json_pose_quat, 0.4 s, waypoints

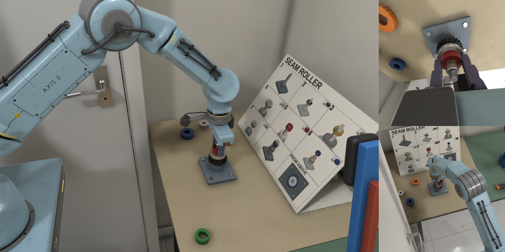R 628 140 95, 0 0 -100, 0 -100 0, 34. Base. Camera 384 -504 668, 20 78 -60, 97 -24 0
{"arm": {"position": [0.628, 0.140, 0.095], "rotation": [0.001, 1.000, 0.000, 0.000], "gripper": 0.034}, "base": [0.000, 0.000, 0.000]}

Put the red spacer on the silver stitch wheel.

{"arm": {"position": [0.628, 0.140, 0.093], "rotation": [0.002, 1.000, 0.000, 0.000], "gripper": 0.049}}
